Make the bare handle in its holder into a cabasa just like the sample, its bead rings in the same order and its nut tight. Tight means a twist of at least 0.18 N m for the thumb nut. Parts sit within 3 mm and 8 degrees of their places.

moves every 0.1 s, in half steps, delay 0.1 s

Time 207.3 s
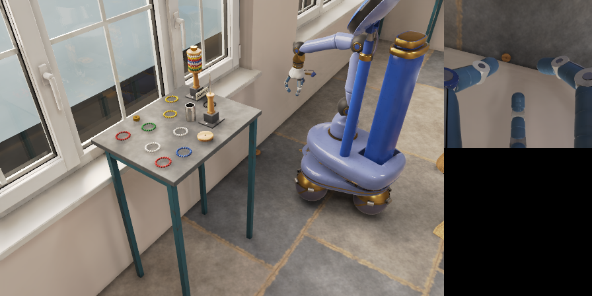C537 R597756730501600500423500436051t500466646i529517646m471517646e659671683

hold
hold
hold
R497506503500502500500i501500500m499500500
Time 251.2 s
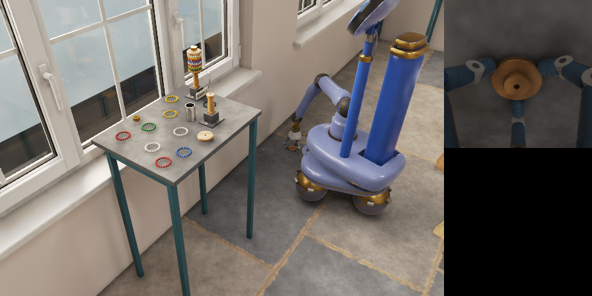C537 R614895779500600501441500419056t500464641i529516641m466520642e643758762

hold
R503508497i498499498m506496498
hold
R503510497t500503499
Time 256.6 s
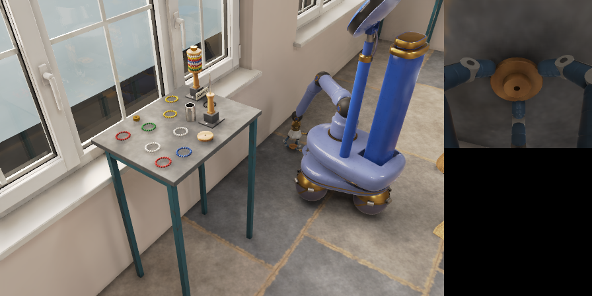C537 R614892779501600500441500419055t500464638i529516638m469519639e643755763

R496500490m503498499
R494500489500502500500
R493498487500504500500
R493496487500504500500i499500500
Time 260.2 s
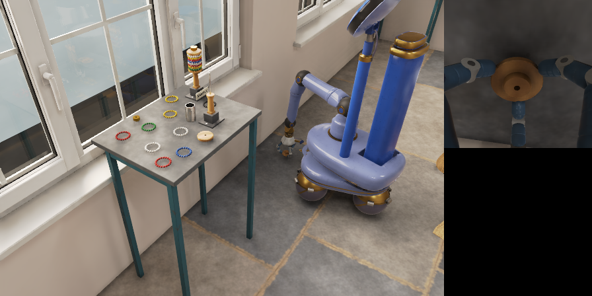C537 R599889756501600500424500435055t500464639i530516639m468519639e611746749

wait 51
R500494497
R499490496
R499482496
R497476494
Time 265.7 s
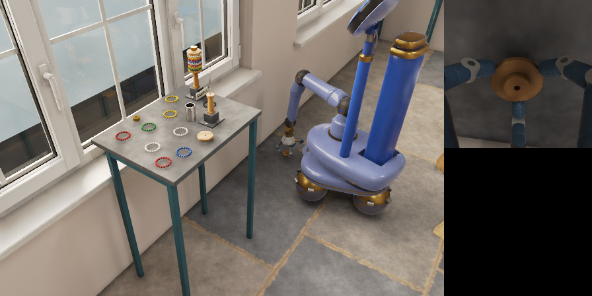C537 R599887756501600500424500435055t500464639i530516639m468519639e611744748

R497468492
R497460492
R497450489
R497442486
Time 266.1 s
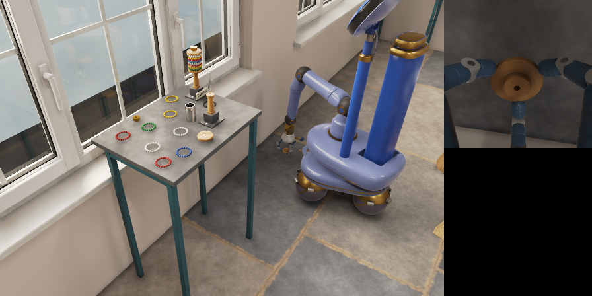C537 R598880754500600500424500435055t500464639i530516639m468519639e611735746

R497438486499500499500
R497436486
R496434484
R496432484
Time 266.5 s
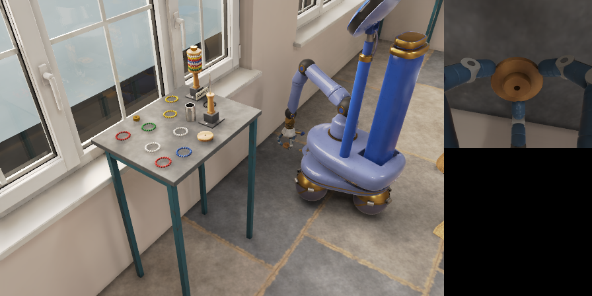C537 R598866751501600500424501435055t500464639i530516639m468519639e615722744

R496430487
R494430489
R496430487
R494430486
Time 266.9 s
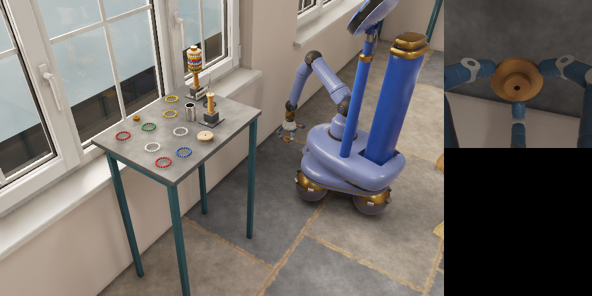C537 R597850748501600500424501435055t500464639i530516639m468519639e624709741

R496432484
R497432483
R497432486
R497430486
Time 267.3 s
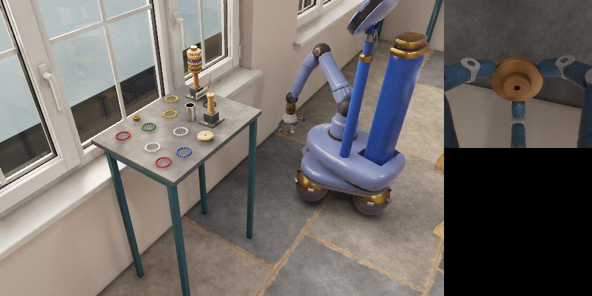C537 R596835745501600500424501435055t500464639i530516639m468519639e632698736

R497430486
R496432487
R494434486e539466472
R496434484e539468469
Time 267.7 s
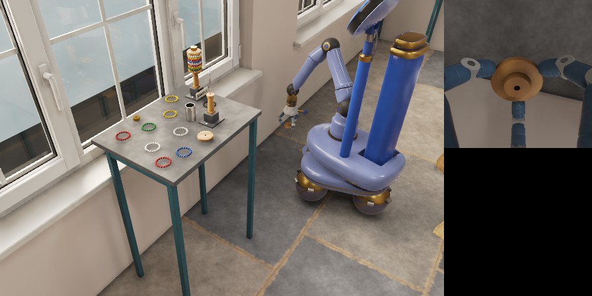C537 R595819742501600500424501435055t500464639i530516639m468519639e641688729

R496434484
R496432484
R496432484
R497432486
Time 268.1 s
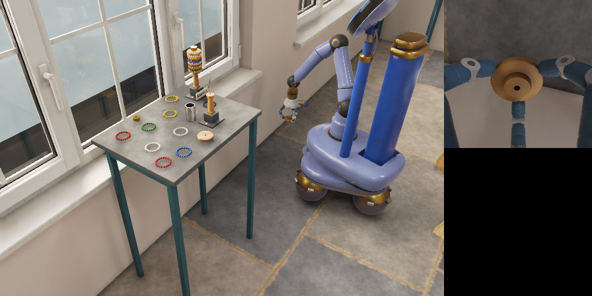C537 R594804738501600500424501435055t500464639i530516639m468519639e648681719

R499430487
R496430487
R494430489
R494432489i497500499m502499500
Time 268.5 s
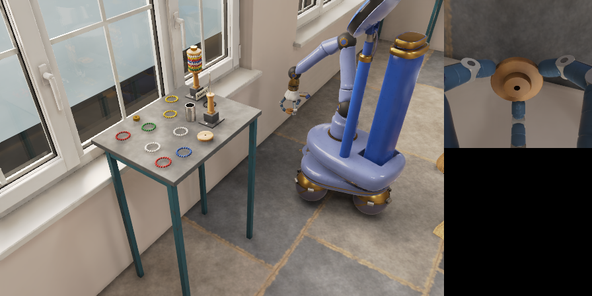C537 R594789735501600500424501435055t500464639i530516639m468519639e652675706

R494430489
R496430490
R496428490
R494430489i498499499
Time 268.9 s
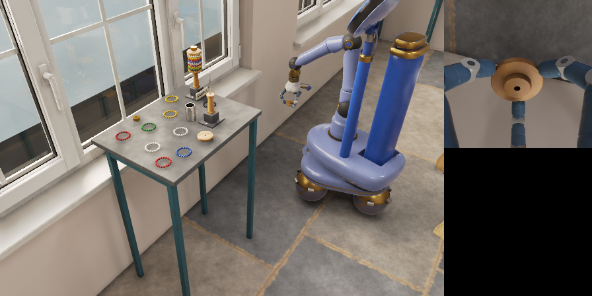C537 R593774732501600500424501435055t500464639i529517638m468519639e652671690

R494434489
R496438490
R496446490
R497454492
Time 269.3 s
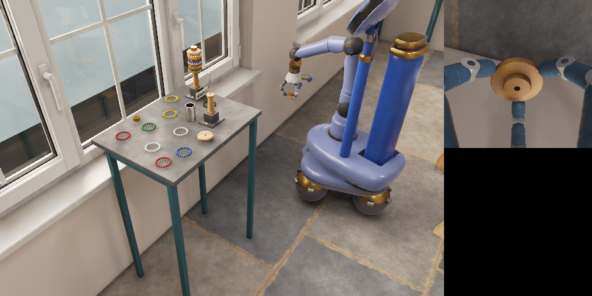C537 R592760729501600500424501435055t500464639i529517638m468519639e649671676

R497462494
R497472497e493502482
R500482497e493500484
R500488497
